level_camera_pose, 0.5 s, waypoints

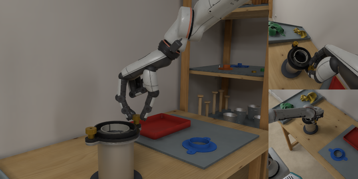R 7 213 765, -3 100 2, -95 -4 31, 17, tips 22 46 176, 34 84 178, 9 83 177, -15 60 80, -31 59 72. Base. Camera 404, 0 18 98, 100 0 0
R502553441497600502405496531017t500500500i500500500m500500500r500500500l500500500 B500500500

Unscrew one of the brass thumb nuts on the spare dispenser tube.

R501553441497600498409496458002t502523492i498489496m499490496l501500500
